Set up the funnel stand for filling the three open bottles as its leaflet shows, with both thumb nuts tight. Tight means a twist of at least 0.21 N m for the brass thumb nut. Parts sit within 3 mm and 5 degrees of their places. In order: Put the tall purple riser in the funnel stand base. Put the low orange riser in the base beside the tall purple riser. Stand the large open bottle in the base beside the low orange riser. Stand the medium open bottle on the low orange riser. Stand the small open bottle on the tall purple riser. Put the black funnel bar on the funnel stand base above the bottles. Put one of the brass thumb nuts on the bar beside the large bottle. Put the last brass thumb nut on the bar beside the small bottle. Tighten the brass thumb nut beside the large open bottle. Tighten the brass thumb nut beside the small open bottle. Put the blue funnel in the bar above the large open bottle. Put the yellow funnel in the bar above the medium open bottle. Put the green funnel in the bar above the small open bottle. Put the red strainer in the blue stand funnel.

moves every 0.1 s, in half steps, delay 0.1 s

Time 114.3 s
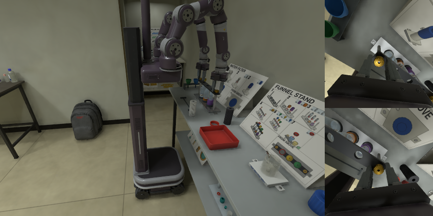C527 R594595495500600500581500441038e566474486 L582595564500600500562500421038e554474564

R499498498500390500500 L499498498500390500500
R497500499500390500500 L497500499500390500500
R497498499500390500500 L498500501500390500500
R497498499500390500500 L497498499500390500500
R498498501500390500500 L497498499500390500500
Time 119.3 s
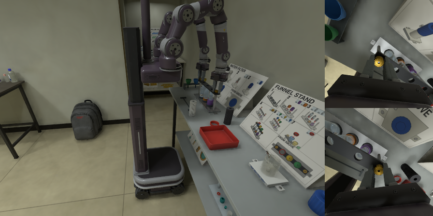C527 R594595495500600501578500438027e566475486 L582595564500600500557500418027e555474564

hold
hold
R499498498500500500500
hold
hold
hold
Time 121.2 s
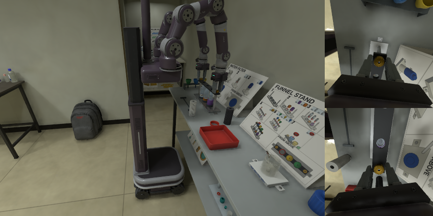C527 R594595495500600500586500551038e566475486 L582595564500600500597500524038e554474564

R500500500500390500500 L500500500500390500500
R499498498500390500500 L499498498500390500500
R497498499500390500500 L497498499499390498500
R496498500500390500500 L497500499499390498500
R496500500500390500500 L497500499500390500500
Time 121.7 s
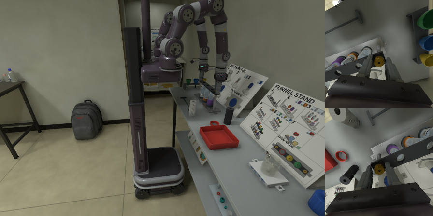C527 R594595495500600500499500600038e566475486 L583596564500600500528500596038e554474564

R498498501500390500500 L497498499500390500500
R500498500500392500500 L498498501500390500500
R500498500500392500500 L498500501500390500500
R497498499500390500500 L497500499499390498500
R497498499500390500500 L497498499499390498500
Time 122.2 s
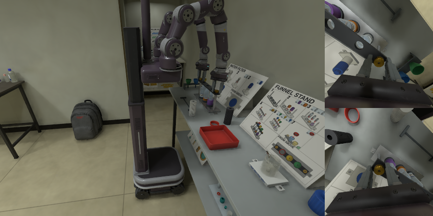C527 R594595495500600500413500550038e566475486 L583596564500600501430499572038e555474564

R497498499500390500500 L497498499500390500500
R497498499500390500500 L499498498500392500500
R499498498500390500500 L499498498499392498500
R500498500499390498500 L497496499499390498500
R498500501499390498500 L497498499500390500500
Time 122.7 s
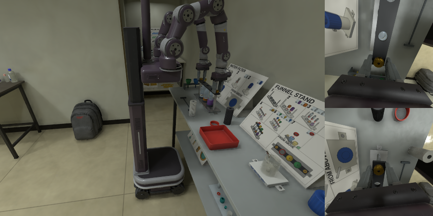C527 R594595495500600500414500450038e566474486 L583596564500600500403500476038e554474564

R497500499500390500500 L498498501500390500500
R499498498500406500479 L498500501500406500479
R499498498500484500500 L498500501500482500500
R497500499500566500500 L497500499500566500500
R496500498500604500500 L497500499500604500500
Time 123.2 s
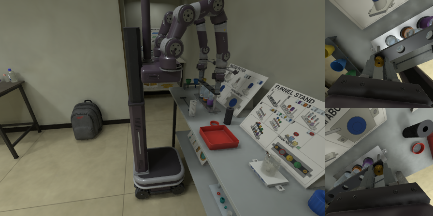C527 R594595495500600500471500404027e566475487 L583596564500600500446500416027e554474564

R496500498500612500500 L497500499500610500500
R496500498500610500500 L497500499500610500500
R496500498500610500500 L497500499500610500500
R496500498500610500500 L499500498500610500500
R497500499500610500500 L499498498500610500500
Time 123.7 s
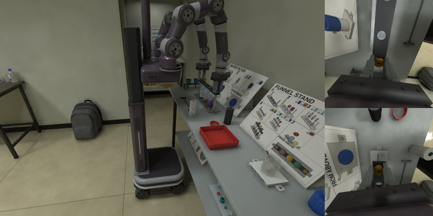C527 R594595495500600500407500464027e566475486 L583596564500600500400500491027e554474564

R499500498500610500500 L499498498500610500500
R499500498500610500500 L499498498500610500500
R499500498500610500500 L499498498500610500500
R500500500500610500500 L499498498500610500500
R501500497500610500500 L499498498502610499500
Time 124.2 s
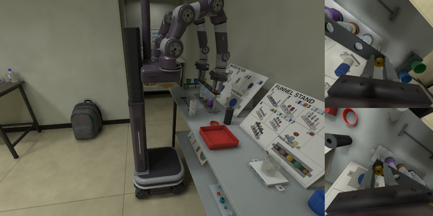C527 R593595495500600500429500571027e566475486 L582596564500600500452500588027e554474564

R501500497499610498500 L499500498502610499500
R501500497499610498500 L499500498500610500500
R501500497500610500500 L499500498500610500500
R501498497500610500500 L499500498500610500500
R500498496499606498500 L499498498502604499500
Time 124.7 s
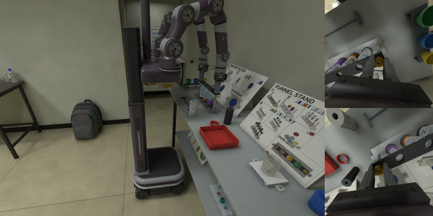C527 R593595495500600500516500599027e566475487 L582596564500600500542500591027e554474564

R499498498500500500500 L499498498500500500500
hold
hold
hold
hold
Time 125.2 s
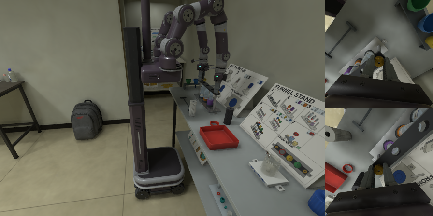C527 R593595495499600500546500589027e566475487 L583596564500600500568500574027e554474564

R496498498500506500500
R496498498500544500500
R496500498500588500500
R496500498500608500500
R496500498498606501500
